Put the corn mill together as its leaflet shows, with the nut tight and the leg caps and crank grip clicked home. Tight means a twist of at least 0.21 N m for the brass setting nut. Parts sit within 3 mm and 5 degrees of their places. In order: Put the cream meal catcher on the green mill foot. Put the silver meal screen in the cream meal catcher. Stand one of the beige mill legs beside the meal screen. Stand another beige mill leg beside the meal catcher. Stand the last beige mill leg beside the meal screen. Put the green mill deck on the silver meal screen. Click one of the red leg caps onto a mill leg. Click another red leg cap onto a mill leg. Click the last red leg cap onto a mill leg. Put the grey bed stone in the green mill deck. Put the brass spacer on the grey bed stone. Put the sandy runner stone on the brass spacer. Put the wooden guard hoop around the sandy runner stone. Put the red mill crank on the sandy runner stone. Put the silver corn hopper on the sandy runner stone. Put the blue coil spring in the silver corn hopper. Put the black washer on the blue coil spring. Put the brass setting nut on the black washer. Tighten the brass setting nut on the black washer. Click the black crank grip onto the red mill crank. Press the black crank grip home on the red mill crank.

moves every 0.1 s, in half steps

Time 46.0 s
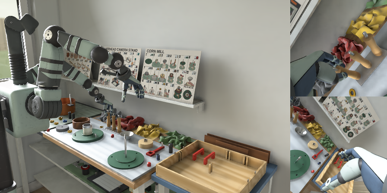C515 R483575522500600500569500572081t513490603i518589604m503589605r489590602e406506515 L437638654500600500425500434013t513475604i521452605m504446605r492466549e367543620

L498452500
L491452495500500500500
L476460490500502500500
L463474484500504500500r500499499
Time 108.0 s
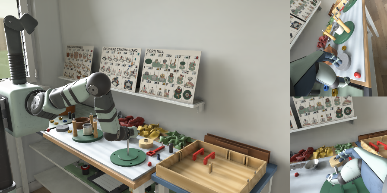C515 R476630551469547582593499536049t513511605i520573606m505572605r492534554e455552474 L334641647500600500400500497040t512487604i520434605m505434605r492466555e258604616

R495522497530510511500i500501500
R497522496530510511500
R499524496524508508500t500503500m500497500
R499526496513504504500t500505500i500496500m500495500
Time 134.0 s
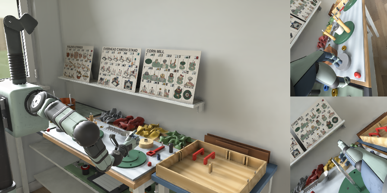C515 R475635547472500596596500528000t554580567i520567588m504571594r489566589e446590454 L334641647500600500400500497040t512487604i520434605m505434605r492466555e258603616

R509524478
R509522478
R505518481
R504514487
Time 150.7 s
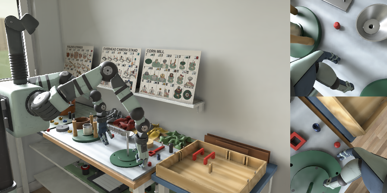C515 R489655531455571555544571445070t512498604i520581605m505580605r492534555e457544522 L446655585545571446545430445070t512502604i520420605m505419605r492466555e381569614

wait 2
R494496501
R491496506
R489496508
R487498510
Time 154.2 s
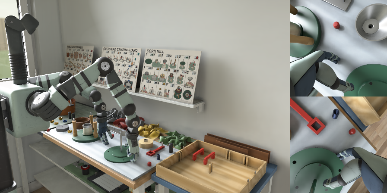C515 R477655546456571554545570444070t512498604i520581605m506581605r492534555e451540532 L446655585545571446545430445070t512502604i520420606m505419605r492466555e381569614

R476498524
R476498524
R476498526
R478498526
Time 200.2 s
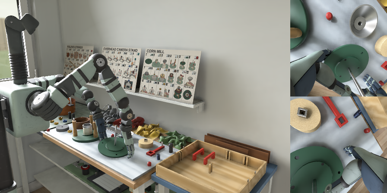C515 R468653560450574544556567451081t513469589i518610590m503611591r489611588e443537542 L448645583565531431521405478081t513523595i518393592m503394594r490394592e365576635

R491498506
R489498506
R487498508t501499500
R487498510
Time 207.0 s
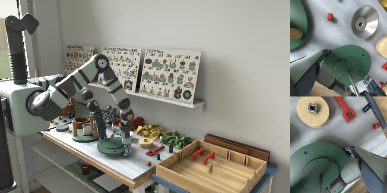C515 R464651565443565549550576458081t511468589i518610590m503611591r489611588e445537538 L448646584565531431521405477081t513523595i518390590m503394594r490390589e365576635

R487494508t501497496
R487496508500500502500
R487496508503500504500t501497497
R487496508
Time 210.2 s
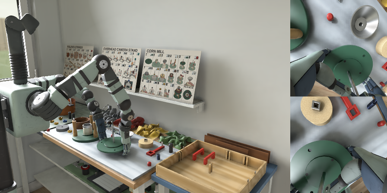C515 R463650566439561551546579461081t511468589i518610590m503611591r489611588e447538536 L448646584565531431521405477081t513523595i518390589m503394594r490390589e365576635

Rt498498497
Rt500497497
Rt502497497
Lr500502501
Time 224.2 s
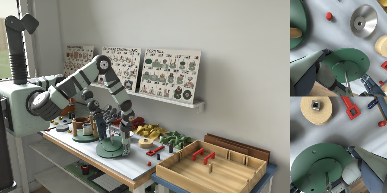C515 R463650565437558552545581463081t513469588i518610590m503611591r489610589e448538535 L448645583565531430521405477081t513530590i518390589m503390591r489386586e365576635

R501492492505500505500 Lr500503502
R500492490505498505500r501495503 Lr500504503
R500492490505498505500r501495502 Lr501505503
R500492490503498506500 Lr501505504
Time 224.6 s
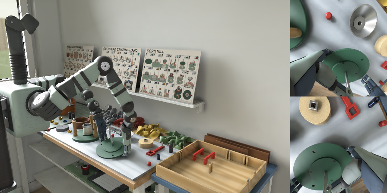C515 R464649563435554554542584466081t513469588i518609590m503611591r490610589e450539531 L448645583565530430520405478081t512531589i518389589m503389591r489387586e365576635

R503494491503498506500r501496502 Li499501501r501505504
R503496491503500504500i500501500 Lr500505504
R503496491r501497501 Li499501501
R501496494498500498500r501498501 Lr500505503
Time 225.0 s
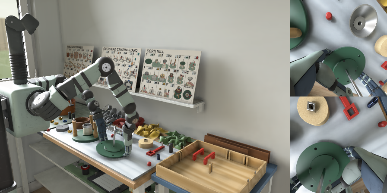C515 R465649562433551554540586468081t513469588i518611590m503612590r490606590e452540529 L448645583565530430521405478081t512531589i517388588m503389591r489390588e365576635

R501498494495500495500i500499500m501498501r500502499 Li500503502
R501500494492502491500r499504498
R503500493492502491500r499504498 Li500503502r500502502
R503500493492502491500
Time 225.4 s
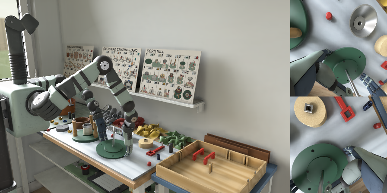C515 R466649560437557552544582464081t513469588i518610590m504610591r490610588e450539531 L448645583565530430520405478081t512531589i518389589m503389591r490390588e365576635

R503500493492502491500
R501500494492502491500 Lr500502501
R501502494492500491500e488500524
R501500494492500491500 Lr500501501
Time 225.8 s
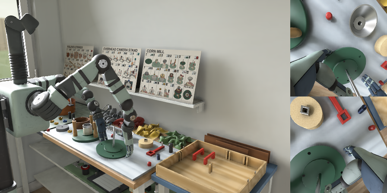C515 R467650559441564549549577459081t513469588i518610590m504610591r490611588e448537534 L448645583565530430521405478081t512531589i518389589m503389591r490390588e365576635

R501500494494502491500 Li500503502
R501500494494502491500 Lr500501501
R501502494492502491500
R501500494492502491500
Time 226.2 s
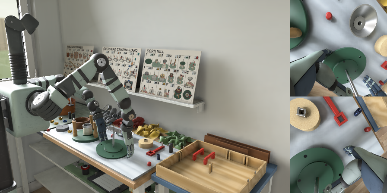C515 R468651558446570547553572455081t513469588i518610590m504610591r490611588e445537537 L448645583565530430521405478081t512531589i518390590m503389591r490389588e365576635

R501500494492500491500
R501500496495500493500 Lr500501501
R499500496495502495500
R498500498
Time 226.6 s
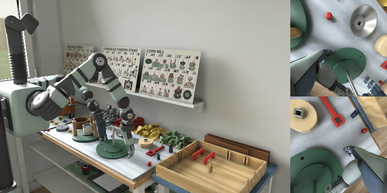C515 R469651557449574544556567451081t513469588i518610590m504610591r490611588e443536540 L448645583565530430520405478081t512531589i518390590m503389591r490389588e365576635

R498498498500500498500
Lr500502501
R498498498
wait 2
Lr500501500
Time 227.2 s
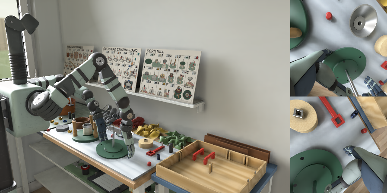C515 R469651557449574544556567452081t513469588i518610590m504610591r490611588e443536540 L448645583565530430520405478081t512531589i518390590m503389591r490389588e365576635

hold
hold
R495500497498502498500 Lr500501501
R493502495498504498500
R491502493498508498500
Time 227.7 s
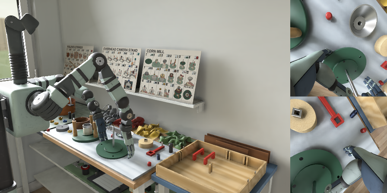C515 R469652557450575544556566450081t513469588i518610590m504610591r490611588e443536540 L448645583565530430520405478081t512531589i518390589m503389591r490389587e365576635

R491502493497510496500
R489502492497512496500
R489502492497512496500
R489502492495512497500
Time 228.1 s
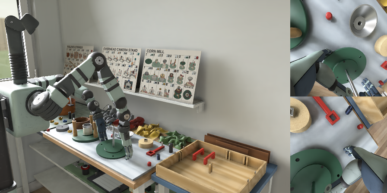C515 R467652555456577547553564445081t513469588i518610590m504610591r490611588e442535541 L448645583565530430520405478081t512531589i518390589m503389591r490389587e365576635

R489502492495510497500
R489502494497508496500
R493502495497506496500
hold
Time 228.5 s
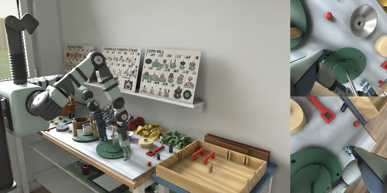C515 R466653554460579547551562440081t513469588i518610590m504610591r490611588e440535542 L448645583565530430520405478081t512531589i518390589m503389591r490389587e365576635

R496500499500502500500
Li499503503
R498498498 Lr500501502
hold
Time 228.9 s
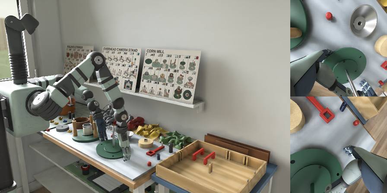C515 R466653554461579548550562439081t513469588i518610590m504610591r490611588e441535542 L448645583565530430521405478081t512531589i518389590m503389591r490388588e365576635

hold
hold
R494498501 Lr500502501
R492500503 Li500504502
R492500503
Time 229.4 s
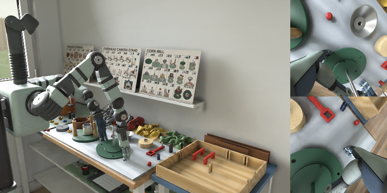C515 R465654555461579548550562439081t513469588i518610590m504610591r490611588e440535543 L448645583565530431521405478081t512531589i518390590m503389591r490389588e365576635

R492500503
R492500503
R493500505 Lr499502500
R493498505
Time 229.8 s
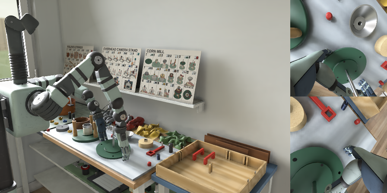C515 R464654555461579547550562439081t513469588i518610590m504610591r490611588e440535543 L448645583565530430521405478081t512531589i518390590m503389591r489389588e365576635

R493498505
R491498508 Li499503502
R489498508t500499500 Lr500501501
R489496510
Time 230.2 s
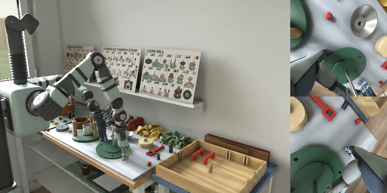C515 R464654556461579548550562439081t512470589i518610590m504610591r490611588e440535543 L448646583565531431521405477081t512531589i517389589m503389591r489388586e365576635

R491496510502498502500 Li500504503r500502502
R491496510505498503500
R491496508505500503500t501497498 Lr500503503
R491496508505500503500 Li500505504r500504503
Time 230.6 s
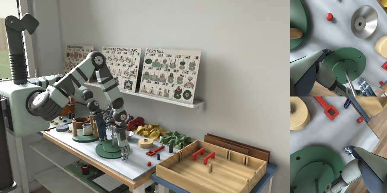C515 R463653557459576550549565441081t511472591i518610590m504610591r490611588e440535542 L448646584565531431521405477081t512531589i518388588m503389591r489387586e365576635

R489494508t501495497 Lr500504504
R489494510502500502500t501495496 Li499506505r500505504
R489494510505500503500t501494495
R489494510505498503500 Lr500506504
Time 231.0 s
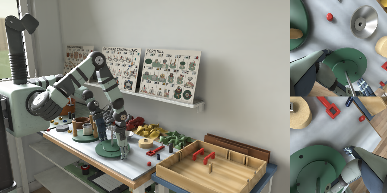C515 R462653558457573552547568444081t510471591i518610590m504610591r490611588e441535541 L448646584565531431521405477081t512531589i518389589m503389591r490388587e365576635

R491494510505498503500t501494495 Li499507504r500506504
R491494510t502494495
R489494510502500502500t502494494 Li499506504r500505504
R489494510503500504500t503495494
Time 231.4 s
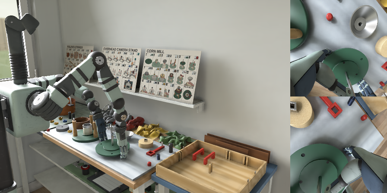C515 R461652559455571554546570445081t510469589i518610590m504610591r490611588e442535540 L448646584565531431521405477081t512531589i518390590m503389591r490389587e365576635

R489494510505500503500 Lr500505504
R491496510505500503500t504496495
R489496510505500503500
R489494510t504496496
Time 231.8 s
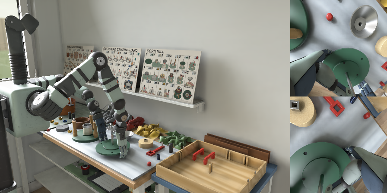C515 R461652561453568556544573448081t512469588i518610590m504610591r490611588e443535538 L448646584565531431521405477081t512531589i518390590m503389591r490389588e365576635

R489494508502498502500t505496496
R489494510505498503500
R489496510505500503500t504496496
R491494508505502503500 Li499504503r500504503
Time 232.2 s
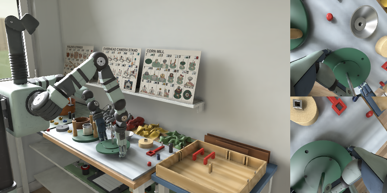C515 R460651562451565558542576450081t515469588i518610590m504610591r490611588e444535536 L448646584565531431521405477081t512531589i518390590m503389591r490390588e365576635

R493494505505502503500
R495494505507504505500t502496497
R496494503509506505500t499497498 Lr500504503
R496490503511506506500t497499500m499499500 Li499502501
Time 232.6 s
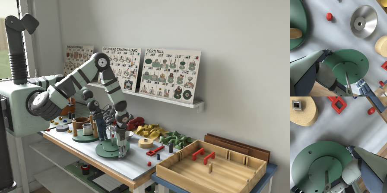C515 R460650562451560563537580453081t516468588i518613587m504612590r489613587e447535533 L448645583565531431521405477081t512531589i518392591m503389591r490389588e365576635

R496488503511506506500t497500501i500496503m499499501r500498501 Lr500504503
R499490504511506506500m499498501
R499490504511506506500t499500500i500495504r500497502 Li499501501
R496490503511506506500r500496503 Li499501500r500504503
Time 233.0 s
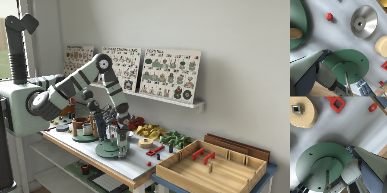C515 R461649562451553569532585457081t513468589i518612588m503612590r489613586e450536528 L448645583565531431521405477081t512531589i517391591m503389591r489388587e365576635

R496490503511506506500i499494505m500497502 Li500501500
R496490503511506508500r501495503 Li500501500r500505503
R498488502511506508500m500497502r501495504
R498488502511506508500i500494504r501494504 Li500501501
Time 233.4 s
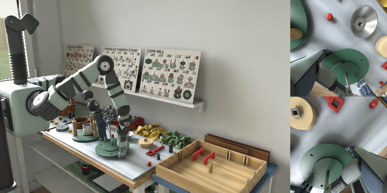C515 R462648562452546575526589462081t513469589i518611589m503611591r489613586e452537523 L448645584565531431521405477081t512531589i518390589m503389591r489388586e365576635

R497490505511506506500i500494504 Lr500506504
R496492503511508508500 Lr500506505
R496492503513508508500 Lr500507505
R494492503513506508500r500494504
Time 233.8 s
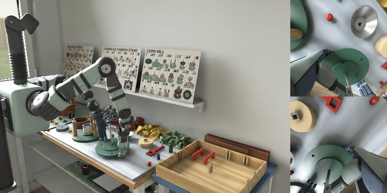C515 R463647561454538580520592467081t513469589i518610590m503610592r490612587e455539517 L448645584565532431521405477081t512531589i518390589m503389591r489388586e365576635

R494492503511504506500 Li499502502r500507505
R495492505509504507500 Lr500507505
R493492505507504505500i499495503m500501499
R493492505507502503500r499495504 Li499503503
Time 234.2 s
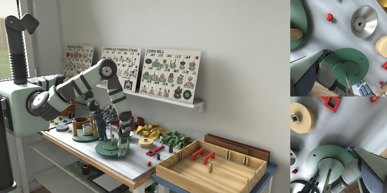C515 R463646561455534583516594470081t513469589i518609590m503610591r490611587e456541514 L448645584565532431521405477081t512531589i518389589m503389591r489388587e365576635

R493492505507502503500 Lr500507506
Rr499495504
Ri499496503
Li499504503
